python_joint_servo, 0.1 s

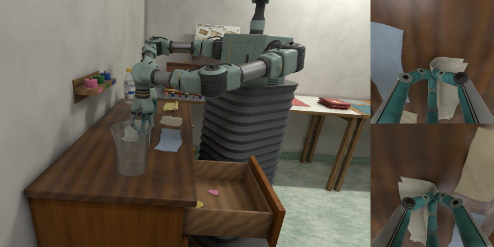R joints 90 42 -108 109 -122 87 101, 464 -209 185, 0 0 -100, -53 85 0, 2, tips 0 -6 148, 6 8 148, -9 5 145. L joints 77 2 -84 65 -139 108 30, 558 -34 186, 0 0 -100, 100 3 0, 1, tips 0 9 144, 6 -5 144, -7 -3 143. Torso joints 401. Base. Camera 874 801 565, -50 -79 -35, -86 51 7
right.servo_j([1.563, 0.735, -1.887, 1.898, -2.130, 1.511, 1.755])
right.gripper.move(0.002)
right.move_thumb(0.000, -0.006, 0.148)
right.move_index(0.006, 0.008, 0.148)
right.move_middle(-0.009, 0.005, 0.145)
left.servo_j([1.336, 0.034, -1.475, 1.129, -2.423, 1.877, 0.521])
left.gripper.move(0.001)
left.move_thumb(0.000, 0.009, 0.144)
left.move_index(0.006, -0.005, 0.144)
left.move_middle(-0.007, -0.003, 0.143)
torso.move(0.401)
base.move(0.000, 0.000, 0.000)

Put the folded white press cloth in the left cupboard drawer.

right.servo_j([1.646, 0.747, -1.873, 1.914, -2.071, 1.571, 1.713])
right.gripper.move(0.000)
right.move_thumb(0.000, 0.004, 0.142)
right.move_index(-0.007, -0.004, 0.140)
right.move_middle(0.001, 0.000, 0.140)
left.servo_j([1.399, 0.035, -1.453, 1.144, -2.411, 1.950, 0.493])
left.gripper.move(0.000)
left.move_thumb(0.000, 0.006, 0.143)
left.move_index(0.002, -0.001, 0.141)
left.move_middle(-0.004, -0.002, 0.142)
